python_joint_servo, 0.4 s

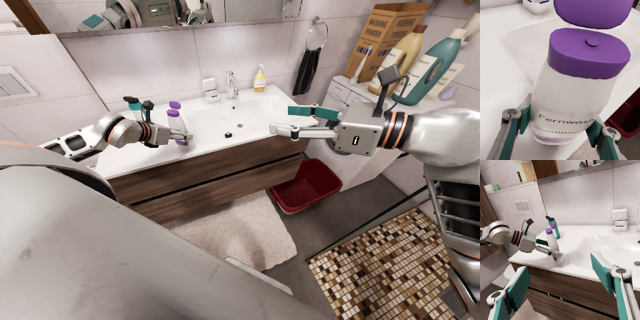R joints 47 21 -36 126 -129 73 -23, 469 66 1140, 19 95 -26, 98 -21 -3, 89. L joints -34 66 27 134 -156 60 21, 509 474 924, 78 -3 -63, -4 -100 0, 67. Torso joints 280. Head 24 49. Camera 123 32 1363, 60 27 -75, 41 -91 0
right.servo_j([0.827, 0.369, -0.624, 2.191, -2.246, 1.272, -0.394])
right.gripper.move(0.089)
left.servo_j([-0.595, 1.157, 0.470, 2.340, -2.719, 1.048, 0.365])
left.gripper.move(0.067)
torso.move(0.280)
head.move(0.420, 0.848)

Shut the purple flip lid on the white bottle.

right.servo_j([0.917, 0.205, -0.786, 2.066, -2.507, 1.307, -0.262])
right.gripper.move(0.079)
left.servo_j([-0.124, 1.357, -0.067, 2.251, -2.640, 0.891, 0.476])
left.gripper.move(0.057)
